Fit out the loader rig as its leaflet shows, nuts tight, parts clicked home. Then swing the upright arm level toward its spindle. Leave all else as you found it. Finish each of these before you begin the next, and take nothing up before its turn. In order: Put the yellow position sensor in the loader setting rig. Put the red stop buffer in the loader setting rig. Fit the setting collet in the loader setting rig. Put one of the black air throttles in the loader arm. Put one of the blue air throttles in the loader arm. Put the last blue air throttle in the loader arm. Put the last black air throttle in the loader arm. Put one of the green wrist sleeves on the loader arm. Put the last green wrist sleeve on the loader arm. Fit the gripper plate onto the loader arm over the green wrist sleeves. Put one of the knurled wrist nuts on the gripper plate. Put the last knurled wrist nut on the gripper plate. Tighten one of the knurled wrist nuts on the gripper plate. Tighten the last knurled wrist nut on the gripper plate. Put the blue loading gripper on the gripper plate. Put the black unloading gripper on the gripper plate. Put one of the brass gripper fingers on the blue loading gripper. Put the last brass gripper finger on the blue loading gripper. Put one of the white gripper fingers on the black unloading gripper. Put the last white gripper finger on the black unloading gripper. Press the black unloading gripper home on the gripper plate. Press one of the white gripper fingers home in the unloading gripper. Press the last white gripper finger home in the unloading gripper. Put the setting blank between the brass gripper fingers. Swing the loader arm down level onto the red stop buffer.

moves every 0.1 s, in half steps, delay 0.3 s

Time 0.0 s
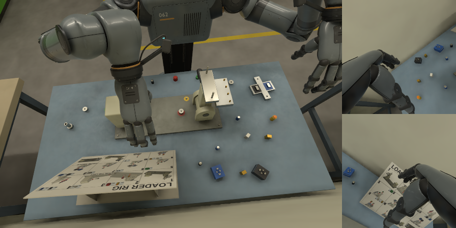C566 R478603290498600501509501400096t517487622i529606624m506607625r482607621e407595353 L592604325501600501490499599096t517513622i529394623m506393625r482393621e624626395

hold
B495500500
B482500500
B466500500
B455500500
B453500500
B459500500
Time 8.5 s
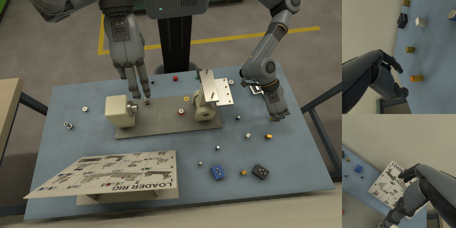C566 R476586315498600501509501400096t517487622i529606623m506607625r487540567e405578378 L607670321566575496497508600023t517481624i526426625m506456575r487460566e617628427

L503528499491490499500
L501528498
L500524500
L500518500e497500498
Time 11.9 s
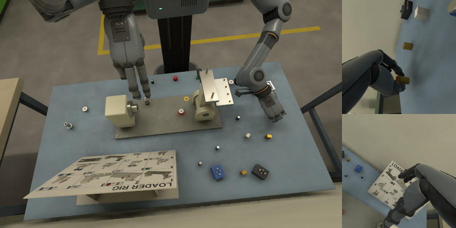C566 R476586315498600501509501400096t517487622i529606623m506607625r487540567e405578378 L608675321567574496485519597002t515467623i525441625m506456564r487458557e614633427

L443480571488500500500
L437486572493502500500
R500500500 L434492570497506501500
L433498568498508499500t506481494m500499500r500499499
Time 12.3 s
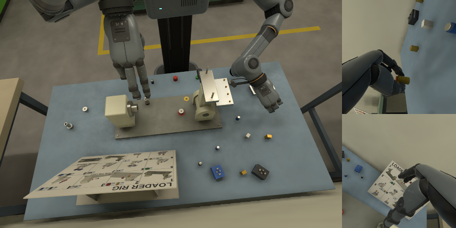C566 R476586315498600501509501400096t517487622i529606623m506607625r487540567e405578378 L599667332567574491485526595002t515467623i525441625m506456563r487458557e616633435

L431502567500508500500e494514518
L430504566500508500500
L430504566500508500500
L429504567502508501500
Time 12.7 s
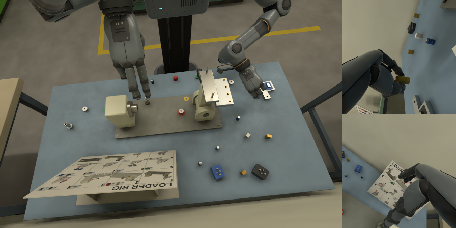C566 R476586315498600501509501400096t517487622i529606623m506607625r487540567e405578378 L585666347566574485489529595002t516467623i525441625m506455563r486457556e616635441

L428504565503508499500
L427506562501508498500e462544522
L425506554500508500500e440564537
L421504537500506500500e418578538
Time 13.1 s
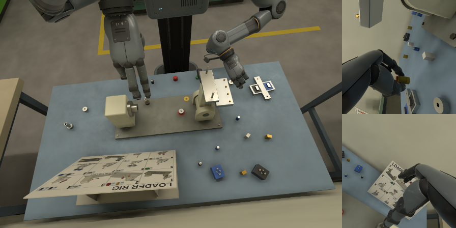C566 R476586315498600501509501400096t517487622i529606623m506607625r487540567e405578378 L569666361565574481496529596003t516467623i525441625m506455563r486457556e612641444

L414504522e397582530
L408504507e389570512
L406504499t507481494
L404504498
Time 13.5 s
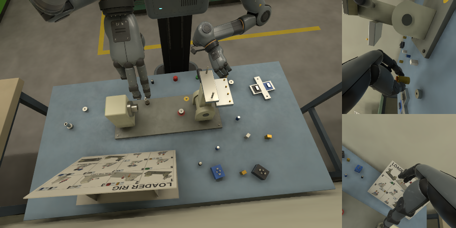C566 R476586315498600501509501400096t517487622i529606623m506607625r487540567e405578378 L552667371564574478501529596003t516467623i525441625m506455563r486457556e595657451

L405504496
L406502494
L414500489502498501500
L425502478502494501500e424504460
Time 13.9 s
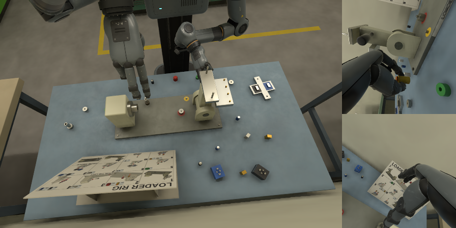C566 R476586315498600501509501400096t517487622i529606623m506607625r487540567e405577378 L532668372564573478500529596003t518468624i525441625m506455563r486457556e574665445

L439504465502490501500
L454504452499486502500
L466504448499484502500e443490455
L473504450500486500500e459484446
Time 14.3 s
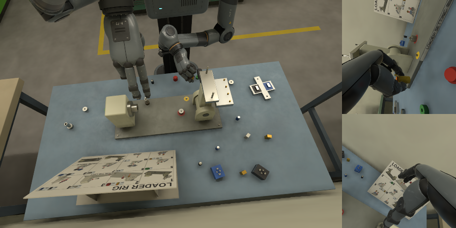C566 R476586315498600501509501400096t517487622i529606623m506607625r487540567e405577378 L514669368565573480497528596003t518468624i525441625m506455563r486457556e557667437

L484502456500490500500t503481493e481482445
L497502461499494502500e497486457
L509504468
L515504474
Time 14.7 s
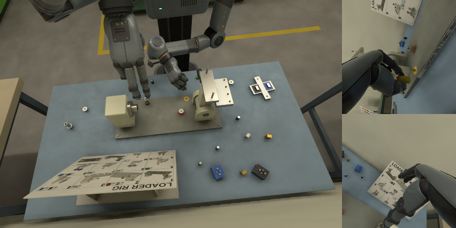C566 R476586315498600501509501400096t517487622i529606623m506607625r487540567e405578378 L507669359567573487487528595003t518468624i525441625m506455563r486457556e548665429

L514502480
L510502487
L505500491
L502500497
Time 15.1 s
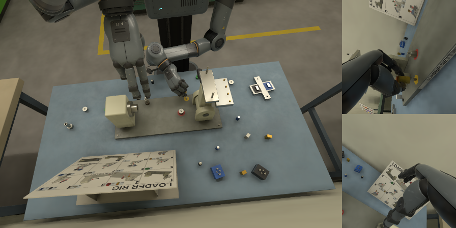C566 R476586315498600501509501400096t517487622i529606623m506607625r487540567e405578378 L509670351567574489485528595003t517467623i525441625m506455563r486457556e549662422

hold
hold
hold
hold
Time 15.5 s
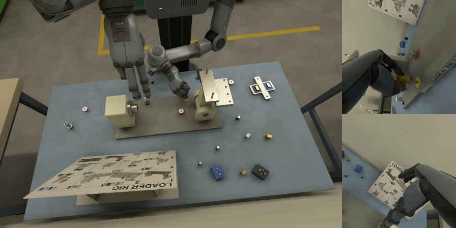C566 R476586315498600501509501400096t517487622i529606623m506607625r487540567e405578378 L510670349567574489485528595003t517467623i525441625m506455563r486457556e549662422

L502504501503500499500
L503508499
L503510499503500499500
L503510499505500499500
L502510501
L500510500503500499500
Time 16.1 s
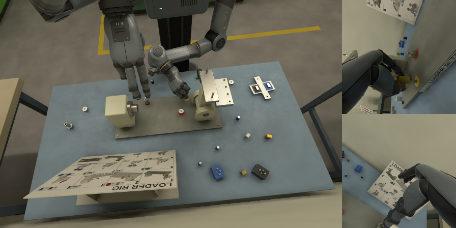C566 R476586315498600501509501400096t517487622i529606623m506607625r487540567e405578378 L510672349567574490485527595003t517467623i525441625m506455563r486457556e549663422

L500510500503500499500
L498506499
L498504499
L500504500
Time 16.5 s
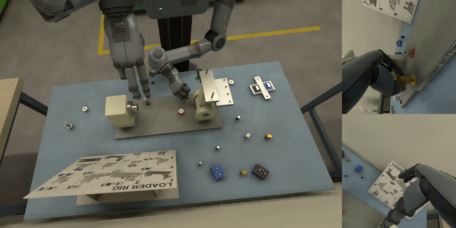C566 R476586315498600501509501400096t517487622i529606623m506607625r487540567e405578378 L510674349568573492485524596003t517467623i525441625m506455563r486457556e549663423

L500506500
L500506500
L500506500
L500504500
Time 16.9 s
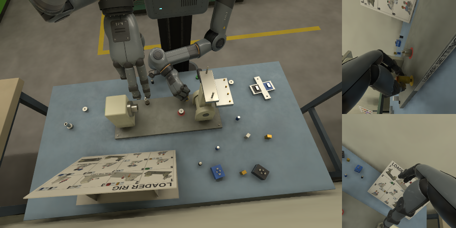C566 R476586315498600501509501400096t517487622i529606623m506607625r487540567e405578378 L510675349568573492485524596003t517467623i525441625m506455563r486457556e549663423

L500504500
L500504500
L502506501
hold
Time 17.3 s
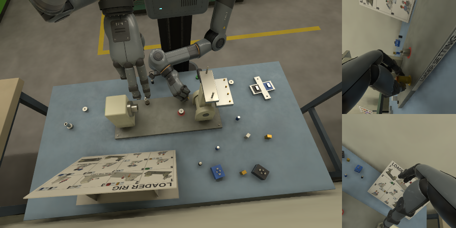C566 R476586315498600501509501400096t517487622i529606623m506607625r487540567e405578378 L510676349568573492485524596003t517467623i525441625m506455563r486457556e549663423

hold
L500504500
hold
L500500500
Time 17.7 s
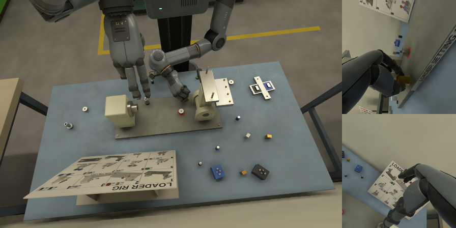C566 R476586315498600501509501400096t517487622i529606623m506607625r487540567e405578378 L510677349568573492485524596003t516467623i525441625m506455563r486457556e549663423

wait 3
Lt506482494
hold
hold
L499500502
hold
L500498500
hold
hold
L499496502
hold
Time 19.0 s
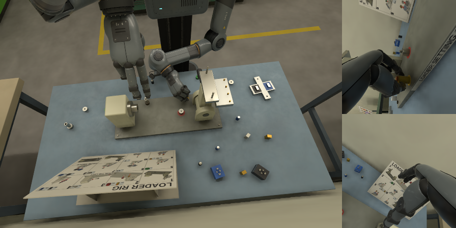C566 R476586315498600501509501400096t517487622i529606623m506607625r487540567e405578378 L510676349568573492485524596003t517467623i525440625m506455563r486457556e549663423

hold
hold
hold
hold
L499500502
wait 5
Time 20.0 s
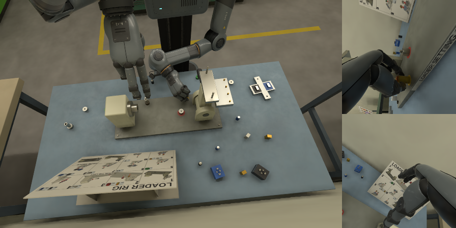C566 R476586315498600501509501400096t517487622i529606623m506607625r487540567e405578378 L510676349568573492485524596003t517467623i525440625m506455563r486457556e549663423

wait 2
Lt503487496i499514494
Lt501496499i500504499
Lt500501500i500499500
Lt500502500i500499500
Lt500502500i500499500
Lt500502500i500499500
Lt501506500i501494500m500501502r500501502
Lt500508500i501490499m500500506r500502506
Li501493500m500500506r500502507
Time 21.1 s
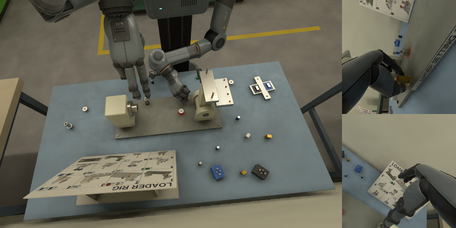C566 R476586315498600501509501400096t517487622i529606623m506607625r487540567e405578378 L510676349568573492485524596007t517470623i525437625m506455563r486457556e549663423

Lm500500506r500502506
Lm500500505r500501505
Lm500501504r500500503
Lm500501503
